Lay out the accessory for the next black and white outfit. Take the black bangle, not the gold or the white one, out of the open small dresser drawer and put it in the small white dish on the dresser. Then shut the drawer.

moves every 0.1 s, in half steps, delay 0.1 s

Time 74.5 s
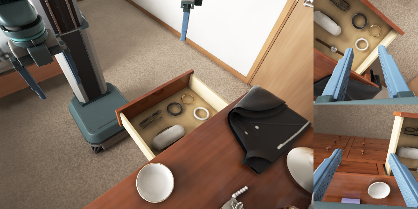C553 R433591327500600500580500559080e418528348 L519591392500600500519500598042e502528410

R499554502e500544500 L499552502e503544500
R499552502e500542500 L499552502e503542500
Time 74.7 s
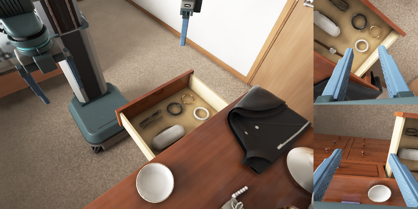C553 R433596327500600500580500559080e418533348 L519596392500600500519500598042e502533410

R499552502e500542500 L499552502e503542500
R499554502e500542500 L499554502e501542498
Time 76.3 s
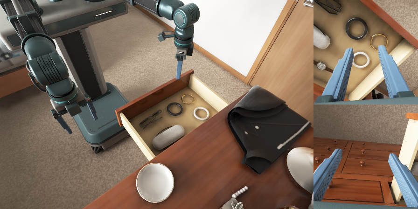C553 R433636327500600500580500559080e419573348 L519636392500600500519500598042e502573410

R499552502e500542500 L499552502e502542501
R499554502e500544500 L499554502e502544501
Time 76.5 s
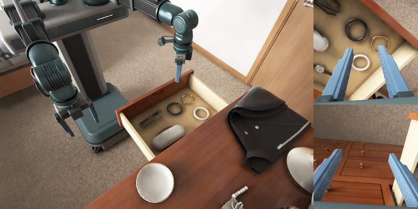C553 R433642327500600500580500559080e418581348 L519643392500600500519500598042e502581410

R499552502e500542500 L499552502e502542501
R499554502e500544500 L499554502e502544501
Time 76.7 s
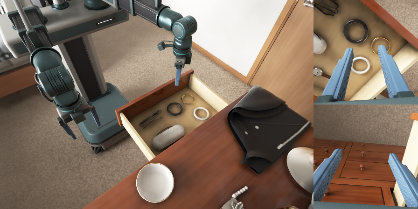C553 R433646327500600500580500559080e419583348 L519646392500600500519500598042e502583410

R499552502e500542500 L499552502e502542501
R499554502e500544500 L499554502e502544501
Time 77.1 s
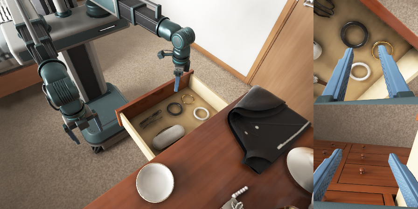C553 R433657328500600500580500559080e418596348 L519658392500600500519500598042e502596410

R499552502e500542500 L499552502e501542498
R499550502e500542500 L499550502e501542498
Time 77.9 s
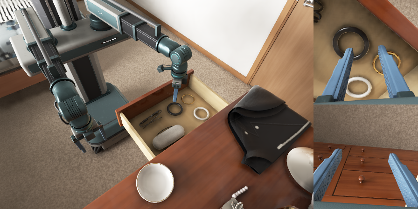C553 R433674327500600500580500559080e419611348 L519674392500600500519500598042e502611410

hold
hold
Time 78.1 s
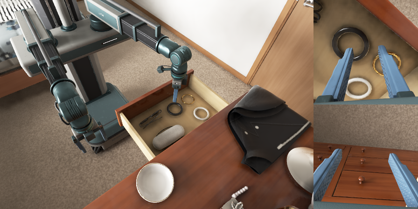C553 R433674327500600500580500559080e419611348 L519674392500600500519500598042e502611410

R499500502 L499500502
R499514502e499516502 L499514502e501516498
R499530502e499534502 L499530502e501534498
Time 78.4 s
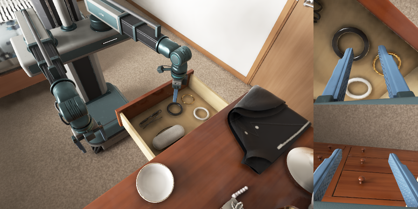C553 R433675327500600500580500559080e419613348 L519675392500600500519500598042e502613410

R499544502e499542502 L500544500e501542498
R499548502e500544500 L500546500e501544498
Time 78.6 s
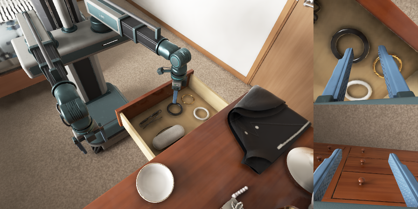C553 R433679328500600500580500559080e419617348 L519679392500600500519500598042e502617410

R499544502e500544500 L497544500e500544500
R499532502e500536500 L497532500e500536500
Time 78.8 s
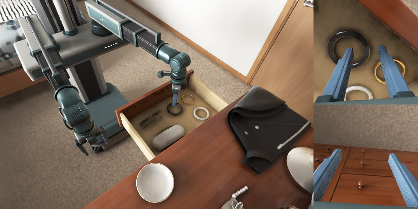C553 R433684328500600500580500559080e418623348 L519684392500600500519500598042e502623410

L499514502
hold
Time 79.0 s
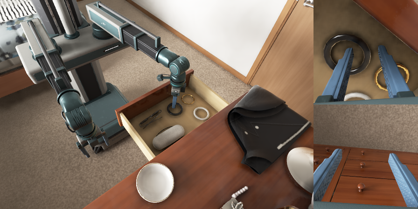C553 R433687328500600500580500559080e418624348 L519687392500600500519500598042e502624410

hold
R500498500
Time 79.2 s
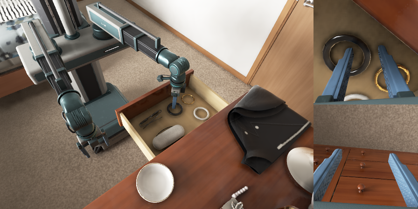C553 R433687328500600500580500559080e418625348 L519688392500600500519500598042e502625410

hold
L500498500500500500482
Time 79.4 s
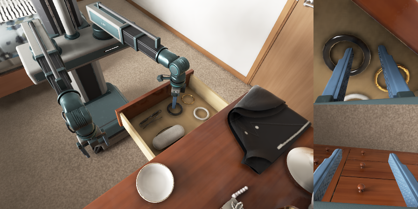C553 R433687327500600500580500559080e419625348 L519688392500600500519500598042e502625410

L504496501
L509496504500500500460
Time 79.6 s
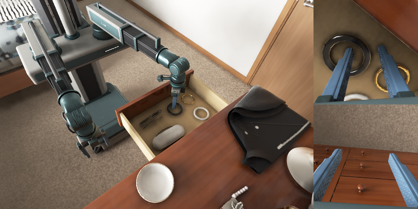C553 R433687327500600500580500559080e419625348 L519688392500600500519500598042e502625410

L508496503500500500460
L502496501500500500468
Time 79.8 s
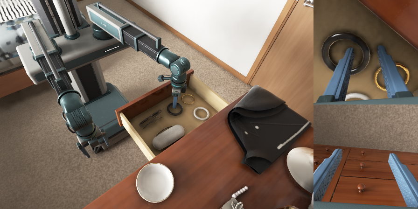C553 R433687327500600500580500559080e419625348 L520688392500600500519500598032e503625410

R497496500
hold
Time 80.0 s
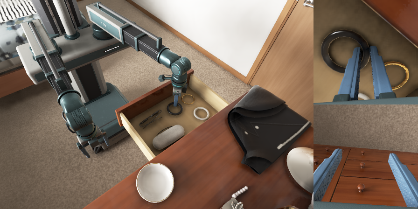C553 R433687327500600500580500559080e418625348 L521688392500600500519500598015e503625410

R499496502
hold
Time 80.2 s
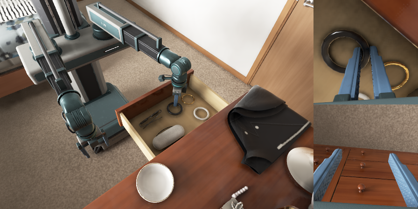C553 R433687327500600500580500559080e418625348 L521688392500600500519500598014e503625410

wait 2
R499494502 L499494502
R499486502e500488500 L499486502e502488501
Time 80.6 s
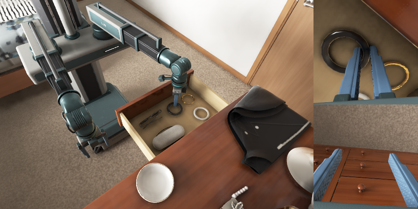C553 R433687328500600500580500559080e418625348 L521688392500600500519500598014e503625410

R499474502e500476500 L499474502e502476501
R499462502e500466500 L499462502e502466501
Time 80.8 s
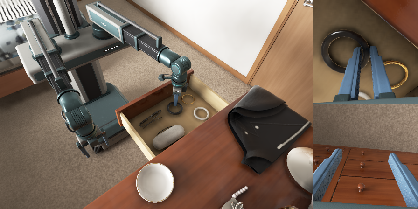C553 R433686328500600500580500559080e418624348 L521686392500600500519500598014e503624410

R500452500e500460500 L499452502e500460500
R500444500e500456500 L500444500e500456500
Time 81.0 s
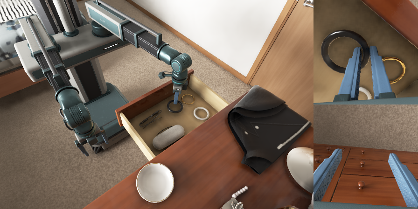C553 R433680327500600500580500559080e418618348 L521681392500600500519500598014e503618410

R499442502e500456500 L500440500e500456500
R499440502e499458502 L499440502e500458500
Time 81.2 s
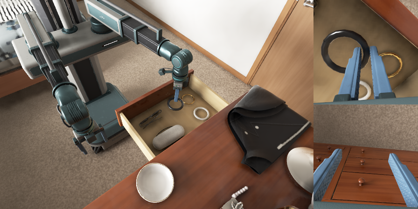C553 R433675327500600500580500559080e418613348 L521676392500600500519500598014e503613410

R499440502e500458500 L499438502e499458502
R499440502e500458500 L499440502e500458500
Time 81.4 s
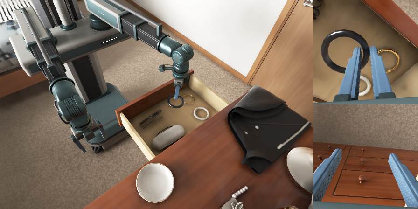C553 R433672327500600500580500559080e418610348 L521672392500600500519500598014e503610410

R499442502e500458500 L499442502e500458500
R499440502e500458500 L499440502e500458500
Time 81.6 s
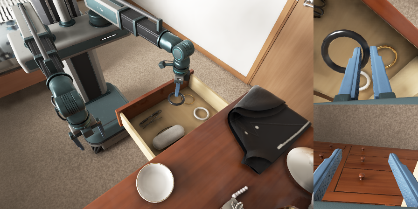C553 R433667328500600500580500559080e418605348 L521667392500600500519500598014e503605410

R499442502e500458500 L499442502e500458500
R499440502e500456500 L497440500e500456500
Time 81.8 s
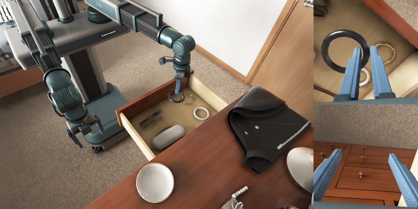C553 R433662328500600500580500559080e418600348 L521662392500600500519500598014e503600410

R500442500e500456500 L497440500e500456500
R500440500e500458500 L500440500e502458501
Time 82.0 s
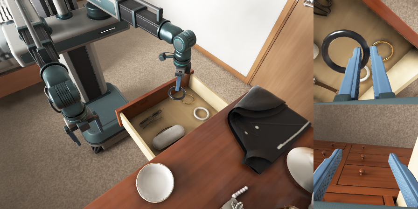C553 R433657328500600500580500559080e418595348 L520657392500600500519500598014e503595410

R499442502e500458500 L500442500e502458501
R499442502e499458502 L499442502e502458501
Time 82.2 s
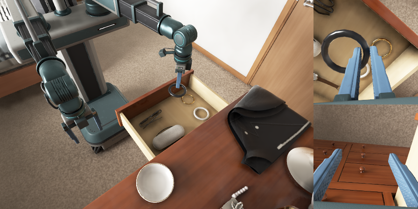C553 R433652327500600500580500559080e419590348 L521652392500600500519500598014e503590410

R499446502e499458502 L499446502e500458503
R499458502e499460502 L499456502e502460501
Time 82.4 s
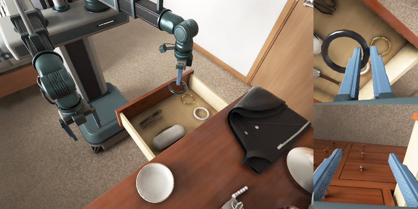C553 R433647327500600500580500559080e419585348 L521647392500600500519500598014e503585410

R499472502e499476502 L499472502e502476501
hold
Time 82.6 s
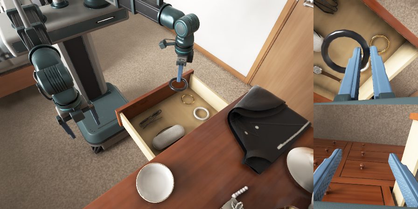C553 R433642328500600500580500559080e419580348 L521643392500600500519500598014e503580410

hold
hold
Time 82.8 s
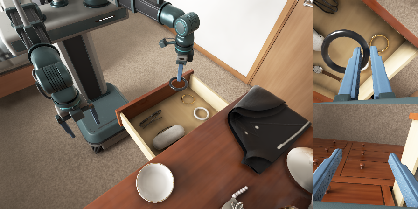C553 R433642327500600500580500559080e419579348 L521642392500600500519500598014e503579410

hold
L496496495
L495496484
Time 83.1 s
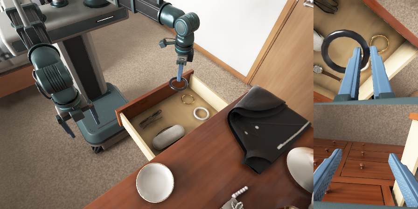C553 R433642327500600500580500559080e419579348 L521642392500600500519500598014e503579410

L493496470497500500500
L488496456
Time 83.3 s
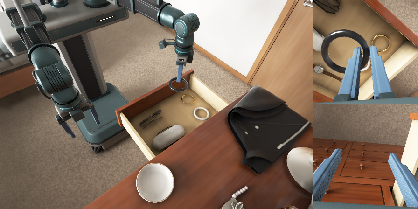C553 R433642327500600500580500559080e419579348 L520642389500600500519500598014e503579407

L482496441494500501500
L478496426492500501500
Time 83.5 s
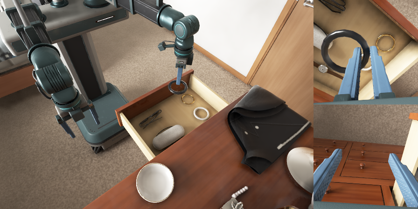C553 R433642328500600500580500559080e419579348 L519642386500600499519501598014e502579405

L477494415488500503500
L475494404482500504500
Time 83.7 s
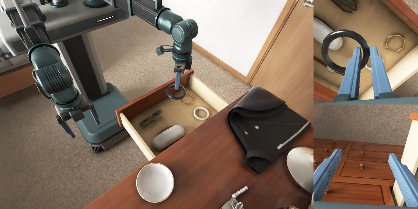C553 R433642327500600500580500559080e419579348 L517642377500600496519504598014e501579399

L473492397479500504500
L473488397478500503500
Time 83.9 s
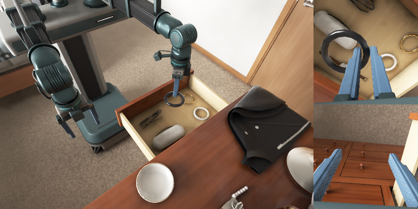C553 R433642327500600500580500559080e419579348 L514642367498600490519510598014e500579393

L471486396478500503500
L473484397476500505500
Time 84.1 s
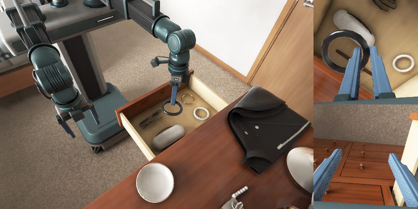C553 R433642327500600500580500559080e419579348 L511641355497598483519518597014e498579386

L474484398478500503500
L476482396480500503500
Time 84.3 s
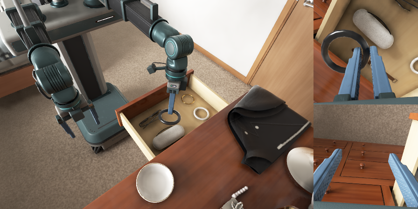C553 R433642327500600500580500559080e419579348 L508640340495596472518528594014e496579377

L474484398483500502500
L475486401488500503500
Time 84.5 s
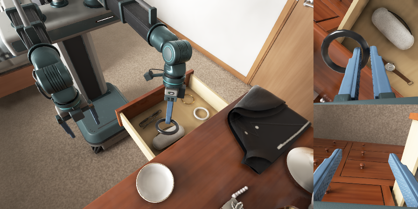C553 R433642327500600500580500559080e419579348 L505639331494594467518533593014e496579373

R499496502 L474488405492500501500
L481492428494500501500
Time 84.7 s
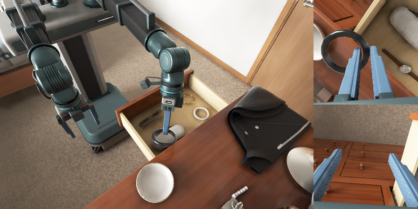C553 R433642327500600500580500559080e419579348 L503638320493593463517538591014e494579365

L491494468
hold
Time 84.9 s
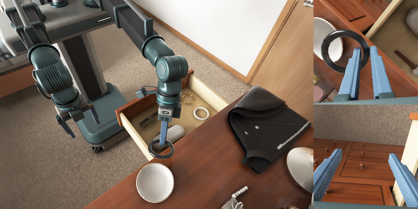C553 R433642327500600500580500559080e418579348 L500638311493592461517539590014e493579357

hold
hold
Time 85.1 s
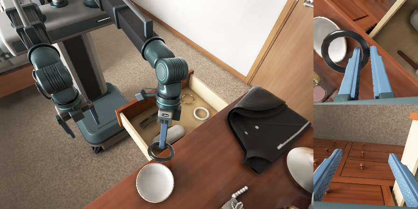C553 R433642327500600500580500559080e418579348 L500637310493592461517540590014e493579357

hold
hold
R499496502 L497496490
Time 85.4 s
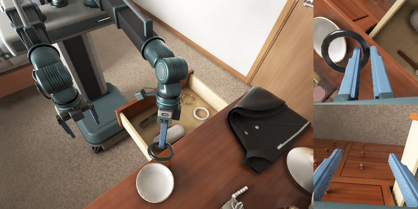C553 R433642327500600500580500559080e418579348 L500637311493592461517540590014e493579357

L495498476503500500500
L487498450
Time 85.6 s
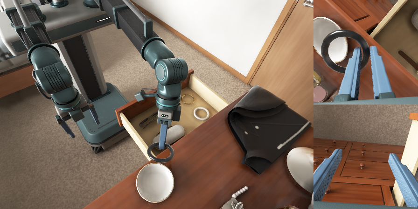C553 R433642327500600500580500559080e418579348 L500638308493592462517539590014e493579354

L481496428
L482496431
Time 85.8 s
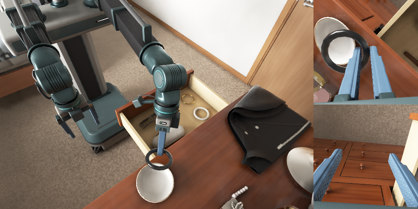C553 R433642327500600500580500559080e418579348 L498638302493592462517539591014e492579351

L485494444
L491494463
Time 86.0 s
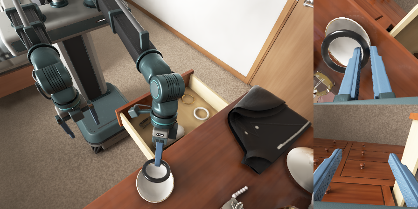C553 R433642327500600500580500559080e418579348 L496638293493592462517538591014e490579340

L493494480
L496494492
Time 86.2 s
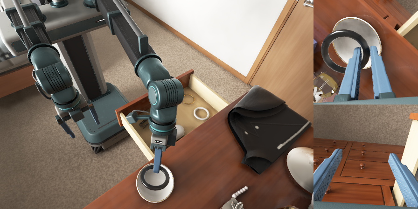C553 R433642327500600500580500559080e418579348 L495638291493592462517539591014e490579338

L498494499
hold
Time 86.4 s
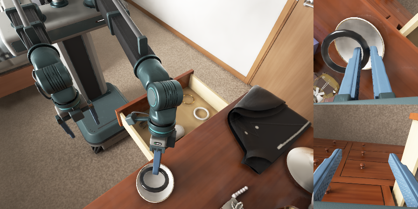C553 R433642327500600500580500559080e418579348 L495638290493592462517539591014e489579337

hold
L499498502503500500500
L502502501508500496500
L502506501514500495500
